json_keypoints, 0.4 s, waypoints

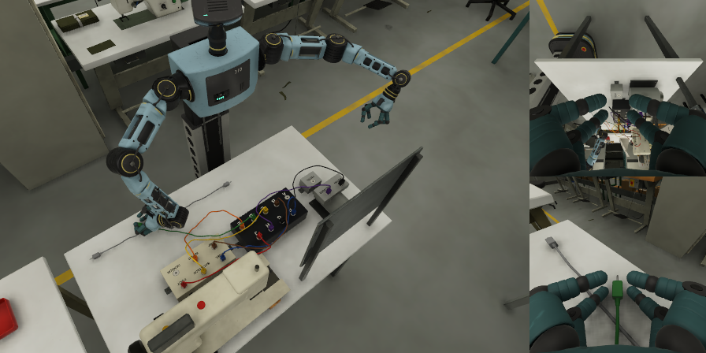R 198 -530 33, -62 -60 -50, -70 72 0, 20, tips 19 -19 109, 19 18 108, -19 21 131, -19 -21 131. L 480 487 254, 0 -50 -87, 100 -1 1, 24, tips 19 20 109, 19 -20 109, -19 -21 131, -19 21 131. Base. Camera 954 -541 1306, -41 38 -83, 61 79 6
{"right": {"points": [272.6, -457.7, 92.9, 211.8, -544.4, 33.0, 183.9, -515.6, 33.1], "thumb": [18.6, -18.8, 108.8], "index": [18.6, 17.6, 107.7], "middle": [-18.6, 20.9, 130.8], "ring": [-18.6, -21.2, 130.7]}, "left": {"points": [479.5, 546.9, 357.7, 501.5, 486.6, 253.9, 457.7, 487.1, 253.6], "thumb": [18.6, 20.0, 109.2], "index": [18.6, -20.1, 109.3], "middle": [-18.6, -21.3, 130.9], "ring": [-18.6, 21.5, 130.6]}, "base": [0.0, 0.0, 0.000]}

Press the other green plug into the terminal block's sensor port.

{"right": {"points": [272.3, -457.8, 87.5, 211.8, -544.6, 27.4, 183.5, -515.4, 27.4], "index": [18.6, 17.5, 108.5], "middle": [-18.6, 21.1, 130.7], "ring": [-18.6, -21.1, 131.7]}, "left": {"points": [479.3, 546.7, 357.9, 501.1, 486.6, 254.0, 457.7, 487.0, 253.7], "index": [18.6, -19.7, 109.3], "middle": [-18.6, -21.3, 130.2], "ring": [-18.6, 21.7, 130.3]}, "base": [-0.1, 0.0, 0.000]}
